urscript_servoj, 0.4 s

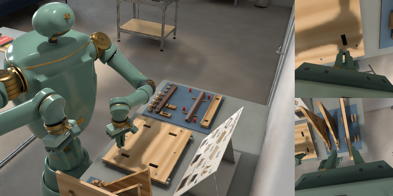R joints 96 59 -71 112 129 -120 78, 472 -279 314, 26 5 -97, 27 -96 2, 45. L joints 56 20 -68 112 110 -138 118, 367 52 85, 0 1 -100, -24 -97 -1, 9. Torso joints 382. Base. Camera 1084 -680 1037, -51 65 -56, 78 63 2
servoj([1.6835, 1.0243, -1.2364, 1.9514, 2.2532, -2.1001, 1.3570]) # right
rq_move(151) # right
servoj([0.9734, 0.3420, -1.1949, 1.9495, 1.9136, -2.4137, 2.0666]) # left
rq_move(235) # left
set_torso([0.382])
set_base([0.000, 0.000, 0.0000])

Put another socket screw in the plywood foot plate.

servoj([1.6854, 1.0243, -1.2360, 1.9515, 2.2555, -2.1010, 1.3578]) # right
servoj([0.9817, 0.2037, -1.2069, 1.8213, 1.8714, -2.4094, 2.0340]) # left
rq_move(241) # left
